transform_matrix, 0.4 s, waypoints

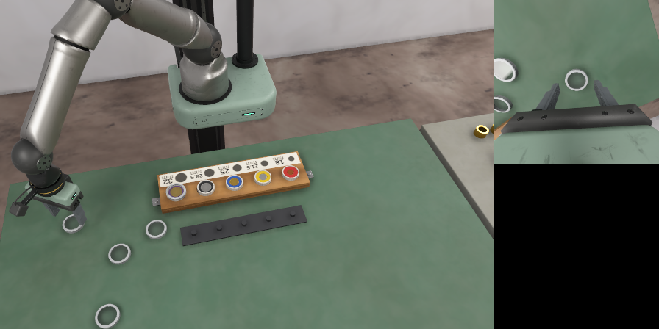R 424 -404 45, 0 0 -100, -52 -85 0, 68. Base. Camera 1066 -98 919, -62 14 -77, 22 98 0
matrix: 0.854 -0.520 -0.001 0.424 -0.519 -0.854 0.002 -0.404 -0.002 -0.001 -1.000 0.045; gripper: 0.068
base: 0.000 0.000 0.000

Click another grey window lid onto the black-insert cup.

matrix: 0.855 -0.519 0.002 0.425 -0.519 -0.855 -0.004 -0.405 0.003 0.002 -1.000 0.039
